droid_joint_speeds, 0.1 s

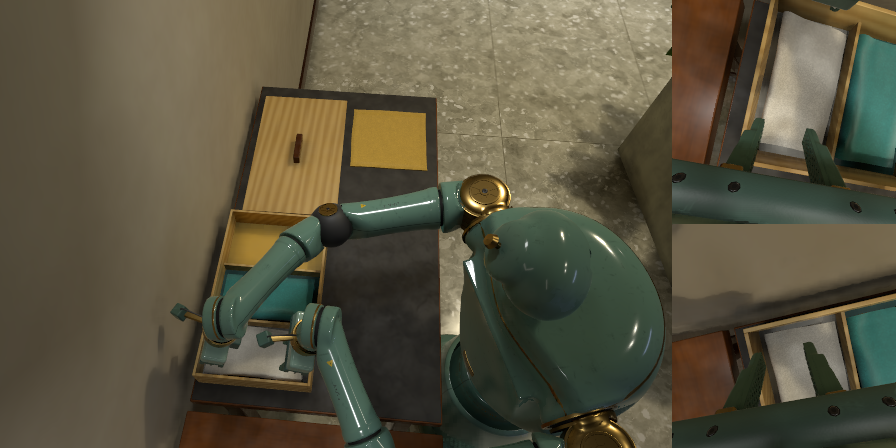R joints 97 13 -71 57 95 -111 95, 711 -135 906, 30 -10 -95, -32 -95 0, 44. L joints 89 -1 -69 85 93 -121 98, 560 -84 906, 36 -12 -93, -32 -95 0, 44. Torso joints 211. Base. Camera 531 238 1958, -12 -50 -86, -97 23 0

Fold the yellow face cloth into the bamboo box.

[0.04, 0.05, 0.02, 0.04, 0.07, -0.07, 0.02, 0.45, 0.09, -0.03, 0.01, -0.01, 0.11, -0.06, 0.07, 0.46, 0.000, 0.000, 0.000, 0.00]
